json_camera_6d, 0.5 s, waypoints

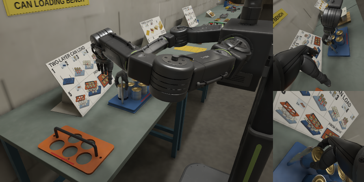R -77 -23 1065, 1 88 48, -77 -30 56, 47, tips 13 10 105, 20 68 106, 5 69 105, -8 35 47, -18 35 43. L -114 -58 819, 1 87 49, 20 47 -86, 81, tips 13 10 103, 18 -89 104, 3 -90 105, -11 -90 102, -24 -88 86. Base. Camera 587, -1 -87 -49
{"right": {"position": [-0.077, -0.023, 1.065], "rotation": [-0.639, 0.370, -0.675, -0.770, -0.300, 0.564], "gripper": 0.047, "thumb": [0.013, 0.010, 0.105], "index": [0.020, 0.068, 0.106], "middle": [0.005, 0.069, 0.105], "ring": [-0.008, 0.035, 0.047], "little": [-0.018, 0.035, 0.043]}, "left": {"position": [-0.114, -0.058, 0.819], "rotation": [0.979, -0.105, 0.176, 0.205, 0.475, -0.856], "gripper": 0.081, "thumb": [0.013, 0.010, 0.103], "index": [0.018, -0.089, 0.104], "middle": [0.003, -0.090, 0.105], "ring": [-0.011, -0.090, 0.102], "little": [-0.024, -0.088, 0.086]}, "base": [0.000, 0.000, 0.000]}

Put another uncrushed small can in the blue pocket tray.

{"right": {"position": [-0.075, -0.005, 1.073], "rotation": [-0.627, 0.375, -0.683, -0.779, -0.295, 0.553], "gripper": 0.033, "thumb": [0.015, 0.043, 0.096], "index": [0.018, 0.050, 0.103], "middle": [0.005, 0.051, 0.101], "ring": [-0.008, 0.035, 0.048], "little": [-0.018, 0.034, 0.044]}, "left": {"position": [-0.114, -0.059, 0.819], "rotation": [0.977, -0.108, 0.186, 0.215, 0.473, -0.854], "gripper": 0.081, "thumb": [0.013, 0.010, 0.103], "index": [0.018, -0.089, 0.104], "middle": [0.003, -0.089, 0.105], "ring": [-0.011, -0.090, 0.102], "little": [-0.024, -0.088, 0.086]}, "base": [0.000, 0.000, 0.000]}
